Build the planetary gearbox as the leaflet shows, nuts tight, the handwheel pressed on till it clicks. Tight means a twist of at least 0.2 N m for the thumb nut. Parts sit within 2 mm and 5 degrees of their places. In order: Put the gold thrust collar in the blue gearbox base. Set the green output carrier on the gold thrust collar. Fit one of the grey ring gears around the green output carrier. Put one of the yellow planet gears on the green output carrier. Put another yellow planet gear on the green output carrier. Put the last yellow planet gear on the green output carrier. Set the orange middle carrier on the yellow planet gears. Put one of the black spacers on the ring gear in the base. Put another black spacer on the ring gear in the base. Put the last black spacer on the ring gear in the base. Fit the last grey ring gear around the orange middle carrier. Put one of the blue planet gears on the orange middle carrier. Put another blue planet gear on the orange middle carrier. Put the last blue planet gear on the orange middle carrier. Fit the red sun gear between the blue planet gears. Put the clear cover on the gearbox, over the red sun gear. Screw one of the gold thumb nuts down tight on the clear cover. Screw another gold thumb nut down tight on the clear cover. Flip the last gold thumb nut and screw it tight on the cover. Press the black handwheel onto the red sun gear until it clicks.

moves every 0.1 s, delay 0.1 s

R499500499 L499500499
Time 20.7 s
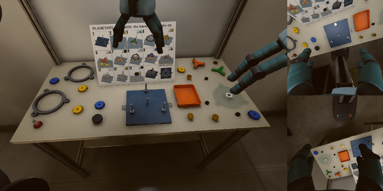C549 R564544296500600500403500524112t519434631i519566631m481566631r481434631e609503236 L498548345500600500597500476112t519566631i519434631m481434631r481566631e436507303 E513549

R500499499
R503498499501501500500
R509497498501504500500
R517495497502507500500e504500487
R526493495503510500500e505500479
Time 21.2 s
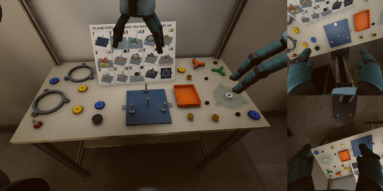C549 R565544296500600500403500526112t519434631i519566631m481566631r481434631e610504236 L498548345500600500597500476112t519566631i519434631m481434631r481566631e436507303 E513549

R533491493504512500500e507501472 L500499498
R539490490505515501500e509504468
R544490487506517502500e511508463
R548491484506519504500e512513460
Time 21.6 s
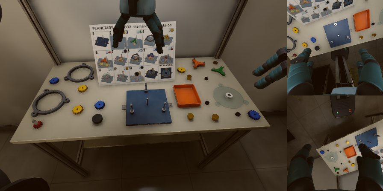C549 R576541294499600505408497539112t519434631i519566631m481566631r481434631e612504228 L498548345500600500597500476112t519566631i519434631m481434631r481566631e436507303 E513549

R550494480506519507500e513518458
R549498478506519509500e514525458
R546503477506518511500e514531460
R540509478506516514500e515539465
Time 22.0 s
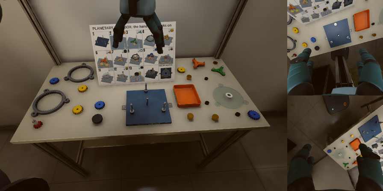C549 R592540288492599513419486557112t519434631i519566631m481566631r481434631e617510214 L498548345500600500597500476112t519566631i519434631m481434631r481566631e436507303 E513549

R533514481505513516500e515543472
R523519486505509517500e515548481
R511523493504505517500e514549491
R499526501503500517500e513548502
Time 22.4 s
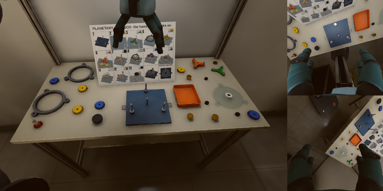C549 R602544283477595522432468566112t519434631i519566631m481566631r481434631e622525204 L498548345500600500597500476112t519566631i519434631m481434631r481566631e436507303 E513549

R486525508502495516500e513545515
R474523513501490514500e511541526
R464519518500486510500e510537538 Le501500500
R456515520499483506500e508530547
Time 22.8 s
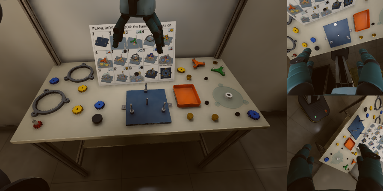C549 R598552286459588523436454562112t519434631i519566631m481566631r481434631e626539206 L498548345500600500597500476112t519566631i519434631m481434631r481566631e435507303 E513549

R450509521499481502500e504517552 Le500497500
R447506520499480497500e501504553 Le501498499
R447503516499481493500e497493552 Le503500499
R450501512499482489500e493483550
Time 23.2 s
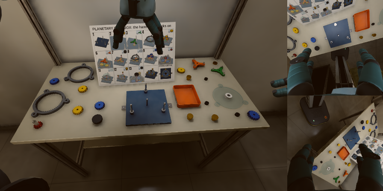C549 R583556292453588512425454548112t519434631i519566631m481566631r481434631e628547221 L498548345500600500597500476112t519566631i519434631m481434631r481566631e435507303 E513549

R455500508498484486500e491476545
R461500506499485483500e489470539
R468501504499488482500e487467533
R475501502500490481500e486465526
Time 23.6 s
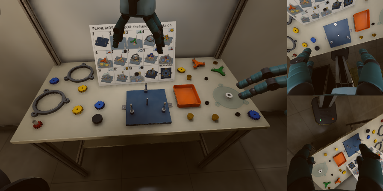C549 R569556295467594502411468533112t519434631i519566631m481566631r481434631e626541236 L498548345500600500597500476112t519566631i519434631m481434631r481566631e436506302 E513549

R482501500500493482500e486466519
R488500500500495482500e486466514
R493500499500496484500e487470510
R496499499500498486500e488474507
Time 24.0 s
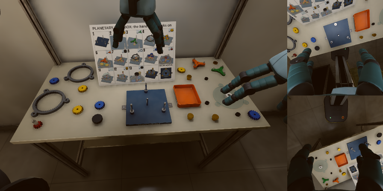C549 R564557296489599499404489525112t519434631i519566631m481566631r481434631e620527244 L498548345500600500597500476112t519566631i519434631m481434631r481566631e436506302 E513549

R498499499501498489500e490480504
R499499499501499492500
hold
hold
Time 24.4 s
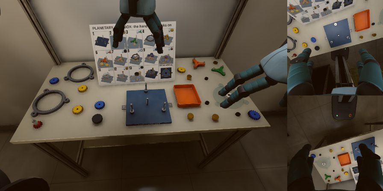C549 R564557296499600500403499524112t519434631i519566631m481566631r481434631e618522245 L498548345500600500597500476112t519566631i519434631m481434631r481566631e436506302 E513549

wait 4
R498499498
hold
hold
hold
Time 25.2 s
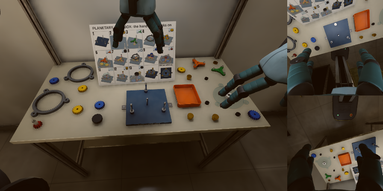C549 R564557296500600500403500524112t519434631i519566631m481566631r481434631e617521245 L498548345500600500597500476112t519566631i519434631m481434631r481566631e436506302 E513549

hold
B504500503
B512499508
B522499516
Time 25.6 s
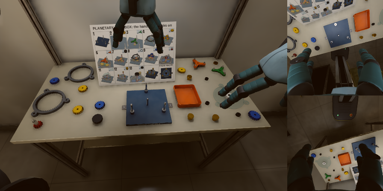C549 R564556296500600500403500524112t519434631i519566631m481566631r481434631e617521245 L498547345500600500597500476112t519566631i519434631m481434631r481566631e436506303 E513549

B532499523
B541499529
B547499534
B552499537
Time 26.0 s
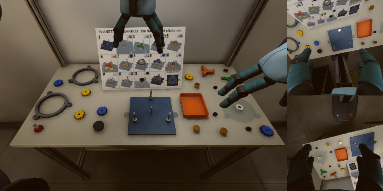C549 R564557297500600500403500524112t519434631i519566631m481566631r481434631e617521242 L498548346500600500597500476112t519566631i519434631m481434631r481566631e437506301 E513549

B555499539
B556499540
B554499539
B551499536
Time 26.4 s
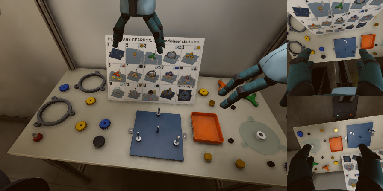C549 R563557296500600500403500524112t519434631i519566631m481566631r481434631e617521241 L498548345500600500597500476112t519566631i519434631m481434631r481566631e436506300 E513549

B545499533
B538499528
B529498521
B520499514
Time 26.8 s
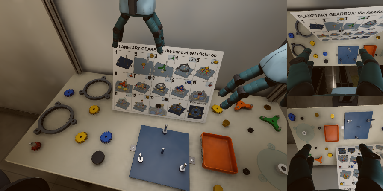C549 R563557295500600500403500524112t519434631i519566631m481566631r481434631e617521242 L498548344500600500597500476112t519566631i519434631m481434631r481566631e436506300 E513549

B510499507
hold
hold
hold
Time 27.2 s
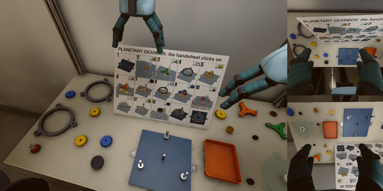C549 R563556295500600500403500524112t519434631i519566631m481566631r481434631e617521245 L498547344500600500597500476112t519566631i519434631m481434631r481566631e436506302 E513549

hold
hold
E495502
E477510
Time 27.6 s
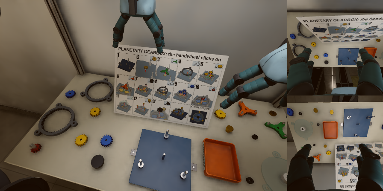C549 R563557296500600500403500524112t519434631i519566631m481566631r481434631e617521245 L498548345500600500597500476112t519566631i519434631m481434631r481566631e436506302 E513549

E454521
E440527
E447523
hold
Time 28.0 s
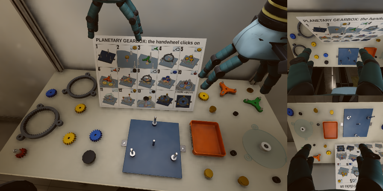C554 R551555307500600500400500507112t519434631i519566631m481566631r481434631e613520267 L478546344500600500600500493112t519566631i519434631m481434631r481566631e424505291 E503554

hold
hold
hold
hold
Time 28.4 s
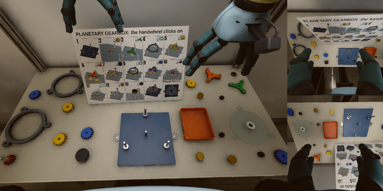C556 R545554312500600500400500498112t519434631i519566631m481566631r481434631e610519276 L469546343500600500600500502112t519566631i519434631m481434631r481566631e420504285 E499556

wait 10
R500500499t500501500i500499500m500499500r500501500 L499500498
R505502503501501500500t500512500i500488500m500488500r500512500 L495502494
R512505509502502500500 L488505488
R524511520504505500500t500511500i500489500m500489500r500511500 L476511478
R536516531505507500500t500510499i500490499m500490499r500510499 L464516469
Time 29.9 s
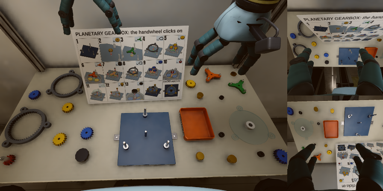C556 R547555314499600501400499500095t519445631i519556632m481556632r481444632e610520276 L467547341500600500600500502112t519566631i519434631m481434631r481566631e418504284 E499556

R546522541507510499500t500511498i500489500m500489500r500511500 L454522460
R553525546508511499500t500511494i500489496m500489496r500511496 L448525455
R556528549509512498500t500514486i500488489m500488489r500512489 L446528452e443522459
R558530549509512498500t500516483i500485484m500485484r500515484 L446530452e447528456
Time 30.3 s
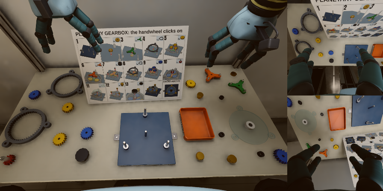C556 R562562327500600507401499510070t519458628i519544630m481544630r481456630e615526273 L453554329500600501600500502112t519566631i519434631m481434631r481566631e402507276 E499556

R558531549510512497500t500513486i500485484m500485484r500515484 L446532451e450535453
R558532549510512497500t500510490i500488487m500488487r500512487 L446533452
R558533549510512497500t500503496i500492491m500492491r500508491 L447534452
R557534549510512497500t500502497i500497496m500497496r500503496 L448536453
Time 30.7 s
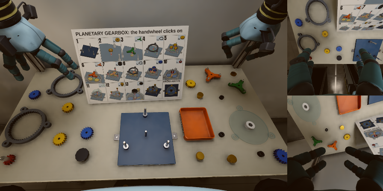C556 R580573343503599516403499523038t519474611i519528613m481528613r481472613e618531270 L435564314500600501600500502112t519566631i519434631m481434631r481566631e384518261 E499556

R556536549510512496500t500501499i500498498m500498498r500502498 L449539454
R556538548510512496500t500502498i500498499m500498499r500502499e494508513 L450542456
R554540547510512495500t500505498i500493497m500493497r500507497 L454545458
R553543546510512495500t500502499i500498499m500498499r500502499 L458548461e501559442
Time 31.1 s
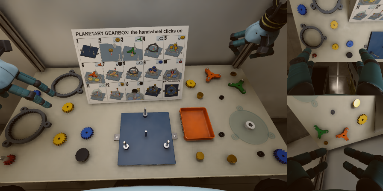C556 R598585359509597524407499536033t519476609i519525610m481525610r481475610e618535273 L419577300501600501600499502112t519566631i519434631m481434631r481566631e374540243 E499556

R550546543509511495500t500499501i500501500m500501500r500499500 L467548469e506538449
R546550539509510496500 L476544478e506518457
R536549530507507497500 L486534487e504505472
R526547521 L493524493e503501486
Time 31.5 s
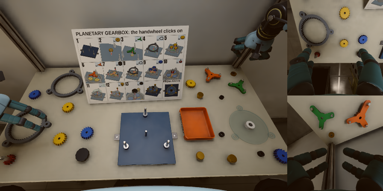C556 R614599373516594530412500547032t519476609i519524609m481524609r481476609e614539280 L408592291501600500600499502112t519566631i519434631m481434631r481566631e375556226 E499556

R514537511 L497514497
R506527505
R501515501 L500502498
R500506500501500499500
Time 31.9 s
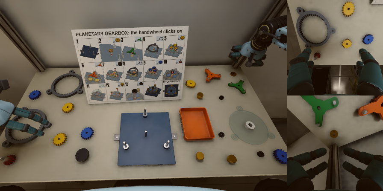C556 R619612377518593532413500548033t519475609i519525610m481525610r481475610e610544284 L407597290500600500600500502112t519566631i519434631m481434631r481566631e375556222 E499556

R500501499
hold
hold
R502504501
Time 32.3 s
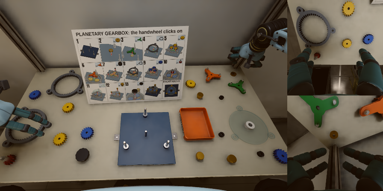C556 R619613378518593533413500549033t519475609i519525610m481525610r481475610e610545285 L407597290500600500600500502112t519566631i519434631m481434631r481566631e376557222 E499556

R504511502
R506523504
R506533505
R505537504
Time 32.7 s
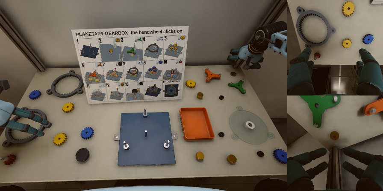C556 R621617379518593532413500548033t519475609i519525610m481525610r481475610e609547286 L407597290500600500600500502112t519566631i519434631m481434631r481566631e376557222 E499556

R502535502
R501527500
R500518499
R500510498
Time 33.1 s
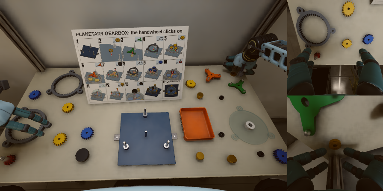C556 R622628380518593532413500549033t519475609i519525610m481525610r481475610e605553289 L407597290500600500600500502112t519566631i519434631m481434631r481566631e376557221 E499556

hold
R500502499
hold
hold
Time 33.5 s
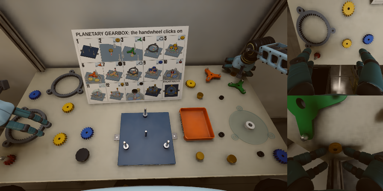C556 R622630380518593533413500548033t519475609i519525610m481525610r481475610e604554289 L407597290500600500600500502112t519566631i519434631m481434631r481566631e376557222 E499556

hold
Rt500506500i500495500m500495500r500505500
hold
Rt500502498i500496498m500496498r500504498
Rt500502499i500495498m500495498r500505498
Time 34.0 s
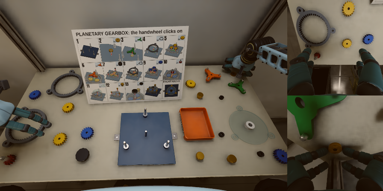C556 R622630380518593533413500548026t519479609i519522609m481522610r481478610e604554290 L407597290500600500600500502112t519566631i519434631m481434631r481566631e376557222 E499556

Rt500502499i500495498m500496498r500504498
hold
hold
Rt500502499m500498499r500502499
